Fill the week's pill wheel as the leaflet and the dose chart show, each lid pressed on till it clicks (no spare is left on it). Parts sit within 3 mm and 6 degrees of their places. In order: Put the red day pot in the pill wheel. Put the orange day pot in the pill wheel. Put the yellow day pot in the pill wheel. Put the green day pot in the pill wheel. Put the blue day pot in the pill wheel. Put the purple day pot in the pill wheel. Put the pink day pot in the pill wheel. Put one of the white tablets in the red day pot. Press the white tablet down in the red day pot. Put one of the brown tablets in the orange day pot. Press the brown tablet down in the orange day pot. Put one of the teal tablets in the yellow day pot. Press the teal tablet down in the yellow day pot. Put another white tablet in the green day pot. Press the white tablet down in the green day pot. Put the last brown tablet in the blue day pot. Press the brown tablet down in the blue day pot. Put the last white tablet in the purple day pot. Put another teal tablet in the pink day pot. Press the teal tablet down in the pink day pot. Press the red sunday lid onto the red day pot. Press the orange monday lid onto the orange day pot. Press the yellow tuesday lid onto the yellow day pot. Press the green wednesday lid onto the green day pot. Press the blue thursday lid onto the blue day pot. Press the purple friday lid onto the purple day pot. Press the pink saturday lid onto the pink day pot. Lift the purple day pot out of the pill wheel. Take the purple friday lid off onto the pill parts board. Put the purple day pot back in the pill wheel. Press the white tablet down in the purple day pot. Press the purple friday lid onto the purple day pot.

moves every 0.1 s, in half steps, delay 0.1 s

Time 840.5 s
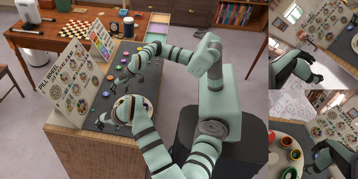C546 R481695444501600500402501482047t512509604i517569605m503569605e535673511 L477664363500600500596500471045t513489605i518431606m503432605e536647297

R459496601501536502500
R458498603502538500500
R461500600502536500500
R463504592502534500500
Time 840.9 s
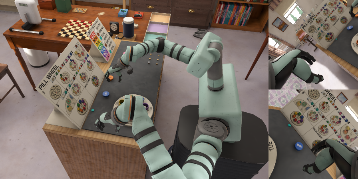C546 R471695466500600500401500510047t512509604i517569605m503569605e540672518 L477664363500600500596500471045t513489605i518431606m503432605e536647297

R467512583500530500500
R474524566500524502500
R479530551501520502500
R488530532502512500500
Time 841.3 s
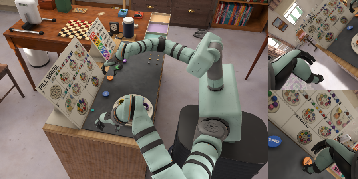C546 R464700483500600499405501531047t512509604i517569605m503569605e543673521 L477664363500600500596500471045t513489605i518431606m503432605e536647297

R496528517502506500500
R500518508
R501508502
hold
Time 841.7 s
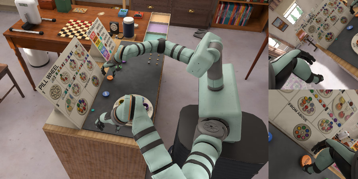C546 R462705486500600500406500535047t512509604i517569605m503569605e543676522 L477664363500600500596500471045t513489605i518431606m503432605e536647297

hold
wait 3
R502498499
hold
hold
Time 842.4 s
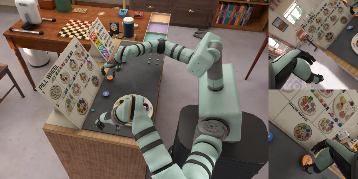C546 R462706486500600500406500535047t512509604i517569605m503569605e543676522 L477664363500600500596500471045t513489605i518431606m503432605e536647297

hold
R508498502
R510502502
R508512502
R506518499t500504500i500497500m500497500
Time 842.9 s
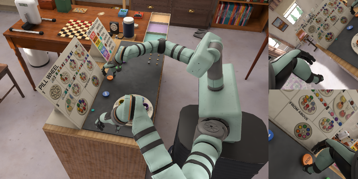C546 R463707486500600500406500535047t512509604i517569605m503569605e544677522 L477664363500600500596500471045t513489605i518431606m503432605e536647297

R502516499t500506500i500495500m500495500
R502512500
R502506500t500505500i501495500m500495500
R502500500i500498500m500499500
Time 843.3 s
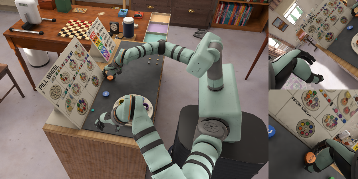C546 R463711486500600500406500535037t512514605i517564605m503564605e544679523 L477664363500600500596500471045t513489605i518431606m503432605e536647297

Rt502519496i500488498m501494499
Rt503531490i499481495m501490497
R504494501t503531489i499480494m501489496
R504480499t502524493i499483496m500489497
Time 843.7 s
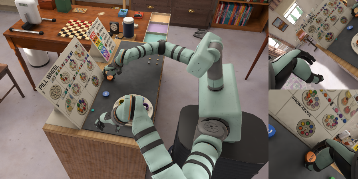C546 R463710486500600500406500535032t513518604i518562605m503563605e544679523 L477664363500600500596500471045t513489605i518431606m503432605e536647297

R504464493t501517496i500487497m500491498
R509452482500498500500t501514497i500490498m500493499
R512448466500496500500t500510498i500493499m501495499
R519452447500494500500t500508499i500495499m501496499
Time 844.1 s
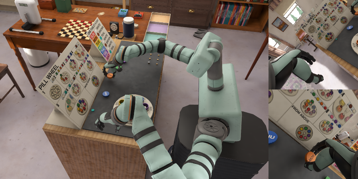C546 R464703483500600500406500534033t513517604i518562605m503563605e543676522 L477664363500600500596500471045t513489605i518431606m503432605e536647297

R523460432500492500500t500506499i500496499m501497499
R529470416500490500500t500505499i500497499
R532478405498488500500t500505499
R533488399498488500500t500507499i499496500e468494455
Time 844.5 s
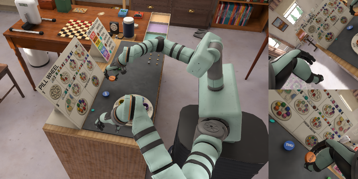C546 R470696467500600501404500528034t513516605i518562605m504563605e539670517 L477664363500600500596500471045t513489605i518431606m503432605e536647297

R534494397500488500500t500512498i499494499m500495499e467498449
R535496398500488500500t501518496i499490498m500493498
R535496398498488500500t501520495i499488497m500492498
R535502401498488500500t501519496i500489498
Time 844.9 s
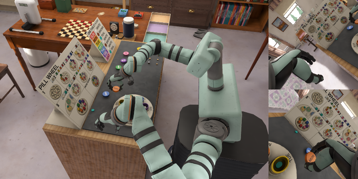C546 R477695444500600501402500519033t512516604i518561605m503563605e533668507 L477664363500600500596500471045t513489605i518431606m503432605e536647297

R532504405500488500500t501517496i500490498m500493498
R528508418500490500500t501515497i500491499
R524510434498492500500t501513498i499493499m500494499
R518510451498494501500t501512498m501495499
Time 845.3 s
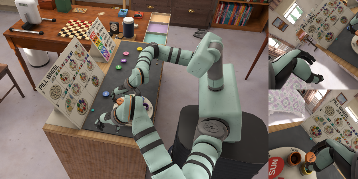C546 R483697424500600501401500511033t512516604i518561605m503562605e527665494 L477664363500600500596500471045t513489605i518431606m503432605e536647297

R514510466498496500500t501510498i499494498m501496499
R508506483498498500500t501507499i500496499m501497499
R505502495t500505499i500498499
Rt500507499
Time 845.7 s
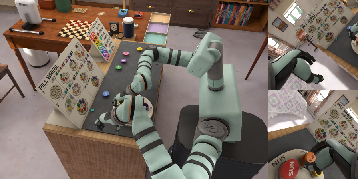C546 R485699418500600500400500509034t513516605i518561605m503563605e526666488 L477664363500600500596500471045t513489605i518431606m503432605e536647297

Rt500509498i499495499m500496499
R502496500t501512498i499493499m500495499
Rt501514498i499492499m500494499
R501498502t501515498
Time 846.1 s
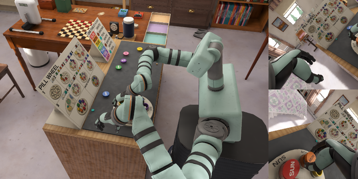C546 R485700417500600500400500509034t513516604i518561605m503563605e526666488 L477664363500600500596500471045t513489605i518431606m503432605e536647297

R503506503e500518502
R503512503t500512498i500493499e500524502
R501512502t500509498i500494499m500496499
R501510502t500506499i500496499
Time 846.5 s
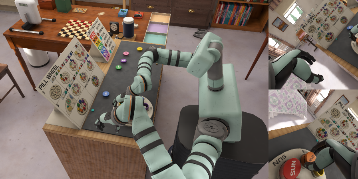C546 R485702418500600500400500509033t513517605i518561605m503563606e526669488 L477664363500600500596500471045t513489605i518431606m503432605e536647297

R504508501t500505499i500497499m500497499
R504506501t500505499i500498499
Rt500507499i500497500
Rt500511498i500494499m501495499
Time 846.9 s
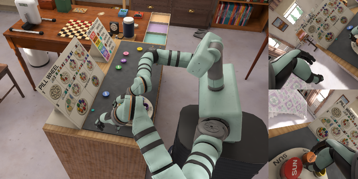C546 R485704418500600500400500509034t513516604i518561605m503563605e526670488 L477664363500600500596500471045t513489605i518431606m503432605e536647297

Rt501517496i499490498m501493498
Rt501521495i499487497m501492498
Rt501515497i499491499m500494499
R502498500t500505500i500497500m500498500
R501496502t500499500i500501500m500501500
R501496502t500498500i500502500m500502500
R502494500t500498500i500503500m500502500
R502492500t500498500i500503500m500503500
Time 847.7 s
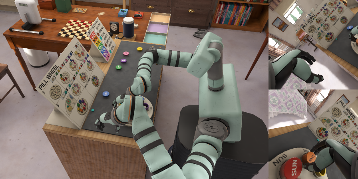C546 R485703418500600500400500509036t512514605i518562605m503564605e526670488 L477664363500600500596500471045t513489605i518431606m503432605e536647297

R503488503t500495500i500505500m500505500
R504484509t500496500i500505500
R506482518
R508480535500504500500
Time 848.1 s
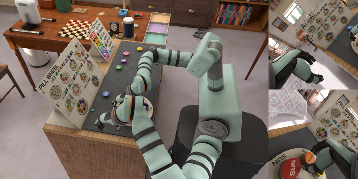C546 R485702418500600500400500509045t512511605i518567605m503568605e526669489 L477664363500600500596500471045t513489605i518431606m503432605e536647297

R512480550500506500500
R516480570500508500500
R518482585500510500500
R519486597500510498500e537500577
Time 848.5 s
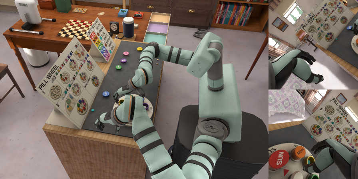C546 R487698429500600500401500513047t512510605i518569605m503569605e529665498 L477664363500600500596500471045t513489605i518431606m503432605e536647297

R521490606500510498500e544506581
R523494609502512499500e552506581
R521498608502514499500
R521496608500512500500
